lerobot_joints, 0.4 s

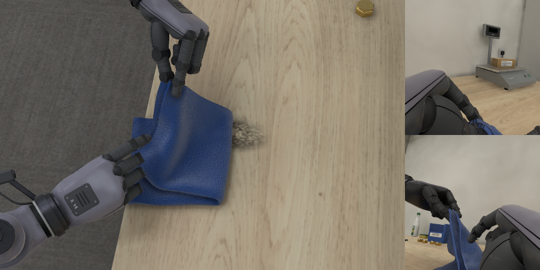R joints 10 2 65 109 -48 -83, 538 -51 51, 37 78 -50, 70 12 71, 39, tips 15 9 125, 24 83 126, 5 43 74, -11 40 66, -27 37 59. L joints 17 -6 80 53 -55 -20, 591 33 122, 7 -74 -67, -92 21 -32, 0, tips 13 -39 126, 21 -54 127, 5 -45 63, -12 -43 55, -28 -40 51. Torso joints 648. Base. Camera 756 -550 918, -11 53 -84, 98 17 -2
{"right_j1.pos": 9.8, "right_j2.pos": 2.3, "right_j3.pos": 64.7, "right_j4.pos": 109.3, "right_j5.pos": -47.8, "right_j6.pos": -82.8, "right_grip.pos": 41, "right_thumb_x.pos": 14.9, "right_thumb_y.pos": 9.3, "right_thumb_z.pos": 124.6, "right_index_x.pos": 23.8, "right_index_y.pos": 83.5, "right_index_z.pos": 125.6, "right_middle_x.pos": 5.0, "right_middle_y.pos": 43.3, "right_middle_z.pos": 74.3, "right_ring_x.pos": -11.3, "right_ring_y.pos": 40.3, "right_ring_z.pos": 66.2, "right_little_x.pos": -27.0, "right_little_y.pos": 37.4, "right_little_z.pos": 59.2, "left_j1.pos": 17.2, "left_j2.pos": -6.3, "left_j3.pos": 80.3, "left_j4.pos": 52.9, "left_j5.pos": -55.0, "left_j6.pos": -19.8, "left_grip.pos": 0, "left_thumb_x.pos": 13.2, "left_thumb_y.pos": -38.6, "left_thumb_z.pos": 125.8, "left_index_x.pos": 21.0, "left_index_y.pos": -53.7, "left_index_z.pos": 126.6, "left_middle_x.pos": 5.0, "left_middle_y.pos": -44.7, "left_middle_z.pos": 62.9, "left_ring_x.pos": -11.8, "left_ring_y.pos": -42.9, "left_ring_z.pos": 55.5, "left_little_x.pos": -27.8, "left_little_y.pos": -40.4, "left_little_z.pos": 50.5, "t1.pos": 648.3, "forward.pos": 0.0, "left.pos": 0.0, "turn_left.pos": 0.0}

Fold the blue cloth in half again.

{"right_j1.pos": 9.3, "right_j2.pos": 2.4, "right_j3.pos": 64.8, "right_j4.pos": 109.7, "right_j5.pos": -48.0, "right_j6.pos": -83.2, "right_grip.pos": 41, "right_thumb_x.pos": 14.9, "right_thumb_y.pos": 9.1, "right_thumb_z.pos": 124.6, "right_index_x.pos": 24.2, "right_index_y.pos": 83.6, "right_index_z.pos": 125.6, "right_middle_x.pos": 5.0, "right_middle_y.pos": 43.4, "right_middle_z.pos": 73.8, "right_ring_x.pos": -11.4, "right_ring_y.pos": 40.3, "right_ring_z.pos": 66.3, "right_little_x.pos": -27.1, "right_little_y.pos": 37.4, "right_little_z.pos": 58.5, "left_j1.pos": 20.7, "left_j2.pos": -6.6, "left_j3.pos": 79.5, "left_j4.pos": 47.5, "left_j5.pos": -58.7, "left_j6.pos": -13.4, "left_grip.pos": 0, "left_thumb_x.pos": 16.2, "left_thumb_y.pos": -56.1, "left_thumb_z.pos": 120.2, "left_index_x.pos": 19.1, "left_index_y.pos": -37.0, "left_index_z.pos": 119.9, "left_middle_x.pos": 5.0, "left_middle_y.pos": -44.2, "left_middle_z.pos": 63.2, "left_ring_x.pos": -11.6, "left_ring_y.pos": -42.3, "left_ring_z.pos": 56.0, "left_little_x.pos": -27.5, "left_little_y.pos": -40.1, "left_little_z.pos": 50.7, "t1.pos": 648.3, "forward.pos": 0.0, "left.pos": -0.1, "turn_left.pos": 0.0}
